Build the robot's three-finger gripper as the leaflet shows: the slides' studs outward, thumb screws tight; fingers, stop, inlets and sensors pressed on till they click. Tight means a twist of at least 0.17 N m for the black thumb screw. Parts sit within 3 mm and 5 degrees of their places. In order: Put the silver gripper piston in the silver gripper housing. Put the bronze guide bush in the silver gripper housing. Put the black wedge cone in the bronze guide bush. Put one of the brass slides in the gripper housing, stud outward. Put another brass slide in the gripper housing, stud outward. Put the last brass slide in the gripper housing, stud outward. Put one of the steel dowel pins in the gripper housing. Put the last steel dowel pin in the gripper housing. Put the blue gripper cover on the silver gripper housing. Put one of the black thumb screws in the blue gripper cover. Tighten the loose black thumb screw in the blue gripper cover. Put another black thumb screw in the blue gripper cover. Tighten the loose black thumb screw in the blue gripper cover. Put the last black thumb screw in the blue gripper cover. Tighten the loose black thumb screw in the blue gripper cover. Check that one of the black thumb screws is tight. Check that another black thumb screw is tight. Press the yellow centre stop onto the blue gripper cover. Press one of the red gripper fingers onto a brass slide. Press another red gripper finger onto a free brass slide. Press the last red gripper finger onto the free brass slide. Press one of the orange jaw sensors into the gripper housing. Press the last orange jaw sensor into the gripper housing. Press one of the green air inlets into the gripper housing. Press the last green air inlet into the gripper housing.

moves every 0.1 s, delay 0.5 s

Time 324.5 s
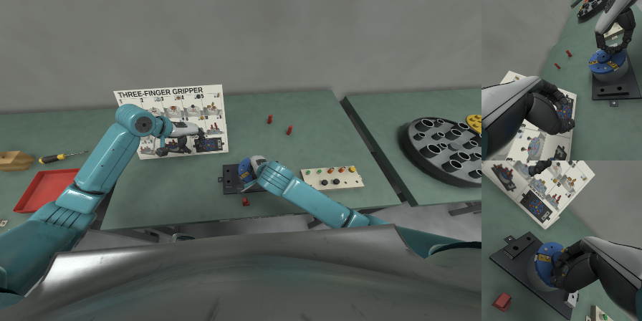C558 R516637322499600500492500600016t515530624i524562625m506561624e581605264 L459619344500600500428500431030t515476624i524430625m506431625e405592271

R501500501500453500500m500501500
R502500500500443500500t501500501m500501501e557473521
R500500499499442500500
R499500499499442501500i500501500
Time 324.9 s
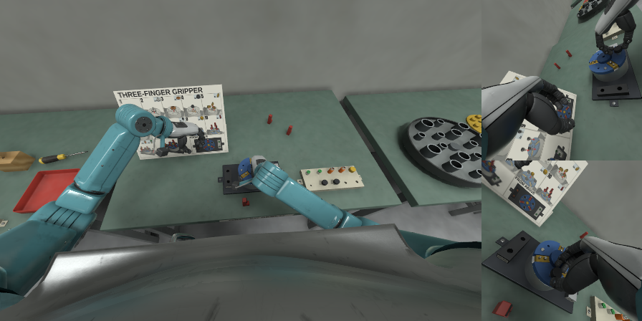C558 R516637322499600500513500599022t514527624i524565625m506564624e575607262 L459619344500600500428500431030t515476624i524430625m506431625e405592270

R500500499499443501500m500501500
R501500500499444501500
R501500501499445501500m501502500
R500499501499445501500
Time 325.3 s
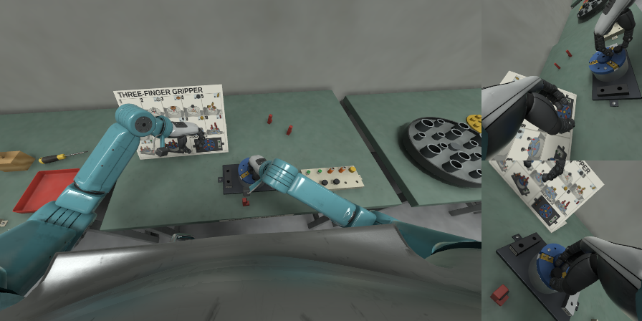C558 R516637323500600500466500594024t515527624i524566625m506566625e588601267 L459619344500600500428500431030t515476624i524430625m506431625e404591271

R499499500499444501500t500499500
R499499500499443501500
R499499500499442501500t500505500i500497500m500496500
R499499499499441500500
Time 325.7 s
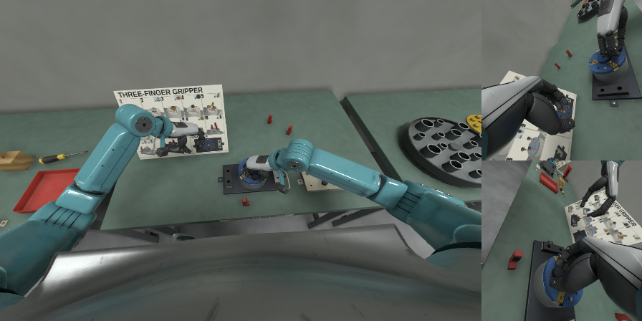C558 R516637322501600500408501539025t515527624i524567625m506567625e601587281 L459619344500600500428500431030t515476624i524430625m506431625e405592270

R499499499499441500500i500497500m500496500
R500499500499442500500i500496500m500496500
R500499500499463500500t500507498i499498500m500497499
R500499500500506499500t501515495i499495498m499494497
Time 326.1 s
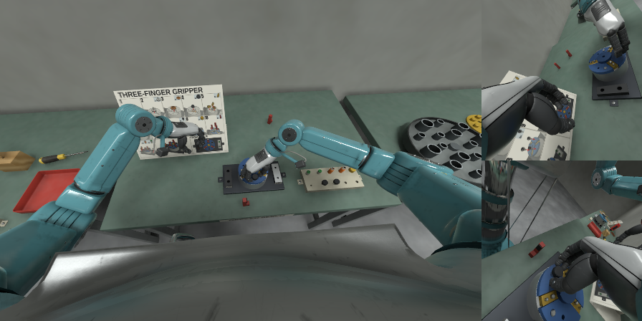C558 R516637323501600500408501461026t515526624i524567625m507568625e594580294 L459619344500600500428500431030t515476624i524430625m506431625e405592270

R501500499500541499500t501519493i499493497m499493496
R501500499500555500500t501514496i499494498m499495498
R500499499500558500500t502513496m500495498e548509475
R499499499500559500500t503514495i499494498m500494497
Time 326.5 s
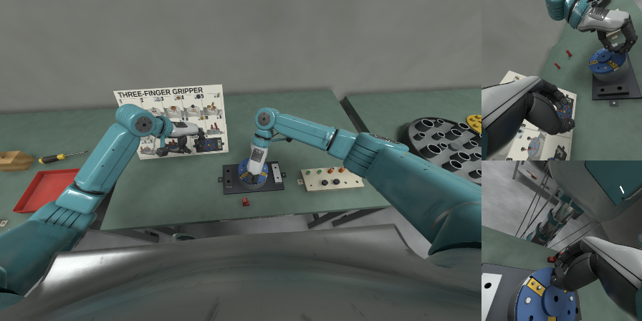C558 R516637322500600500467500406018t516531625i524564625m507564625e575576305 L459619344500600500428500431030t515476624i524430625m506431625e405592270

R499500500500558501500t503515495i499493498m500493498
R499499499500556501500t503514495
R499499499500555501500e519518464
R499500500500555501500
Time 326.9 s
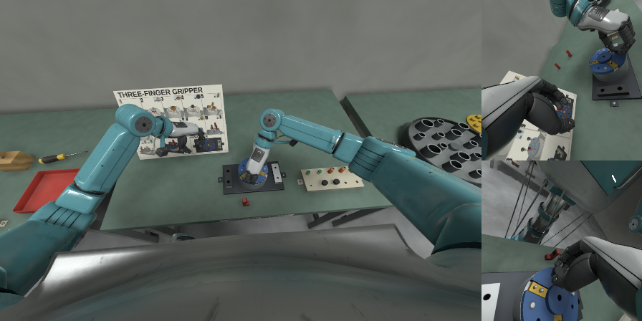C558 R516637322501600500435500424014t514534624i524563624m506562624e583578300 L459619344500600500428500431030t515476624i524430625m506431625e405592270

R499500500500555501500t502514496i499494499m500496498
R498500500500556500500t501513496e481535464
R498500501500558500500i499495499
R499500501500559500500t502512496m500497499
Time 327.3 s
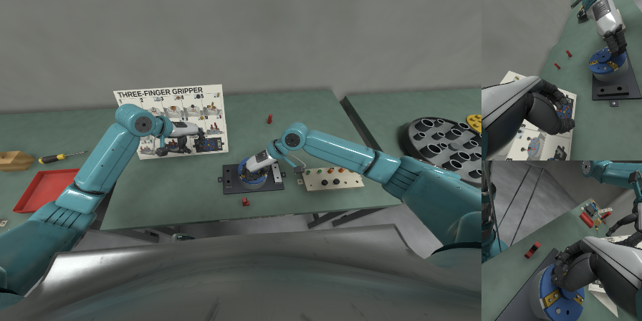C558 R516637322501600500400501497014t515534624i524563625m506562624e599581289 L459619344500600500428500431030t515476624i524430625m506431625e405591271

R499500502500558499500t502508498i499498499m500498500
R499500502500558499500t501502500i500499500m500499500e439525482
R499500501500545499500t501500500i500501500m500501500
R499500501501503499500t501500500i500502501m500502500
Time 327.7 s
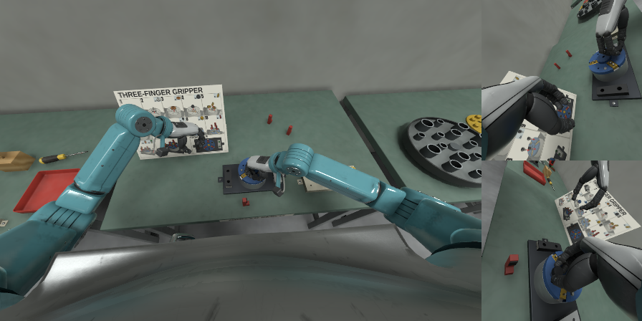C558 R516637322500600499428501569014t515533624i524562625m506561624e598593274 L459620344500600500428500431030t515476624i524430625m506431625e405592271

R500501501500463499500t501500499i500503500m500503500
R501501500500445499500t501500499i500504500m500503500e556477521
R501501499500442499500t500500499m500503500
R500501499499441500500
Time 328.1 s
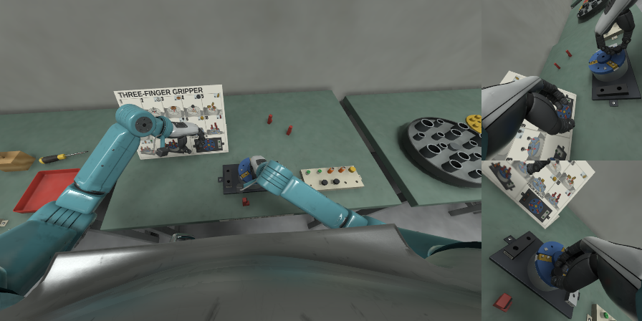C558 R516637322498600499503501600016t514530624i524562625m506560624e578606262 L459619344500600500428500431030t515476624i524430625m506431625e405592271

R500501499499442500500
R501500500499443500500
R501500501499444500500t500499500
R501500501498445501500m500501500
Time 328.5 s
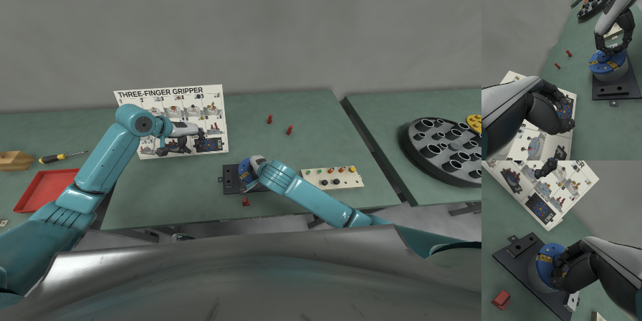C558 R516637323499600500474500597021t515528624i524564625m506563624e586603265 L459619344500600500428500431030t515476624i524430625m506431625e405592271

R500500501498445501500t500502501i500499501m500499501
R499499501499443501500t500504501i500496501m500497501
R499499500499445501500i500496500
R499499499499464501500t500505500i500494500m500495500
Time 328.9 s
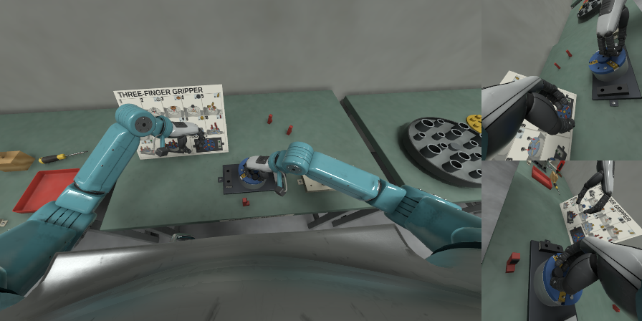C558 R516637322501600500411501546023t515528624i524566625m506565624e601588279 L459619344500600500428500431030t515476624i524430625m506431625e405592271

R500499499499489500500t501506498i499496499m500498499
R501499500499520499500t501513496i499493498m500496498
R501500500500544499500t502516495i499493497m500495497
R500500500500554500500t502514495
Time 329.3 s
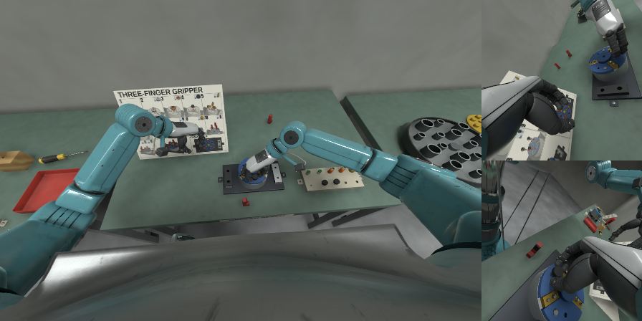C558 R516637323501600500405501469021t515529625i524565626m506565625e595580293 L459619344500600500428500431030t515476624i524430625m506431625e405591270

R500499500500555501500t503515495i498492497m500494497e524515465
R499499500500556500500t503516494e511525460
R499499500500557500500t504518494i498491497m500493497
R499499500501558500500t504519493i498490497
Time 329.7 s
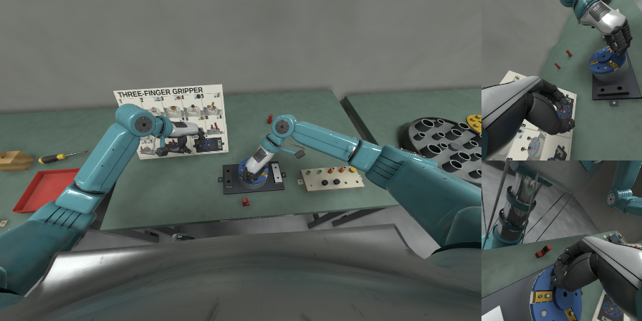C558 R516637322501600499412500452016t514532624i524562626m506562625e591580296 L459619344500600500428500431030t515476624i524430625m506431625e405591270

R499499501501558500500t506520493m499492497
R499499501501559500500
R500498502501557499500
R500498502501538499500t510519494i498493497m500493497
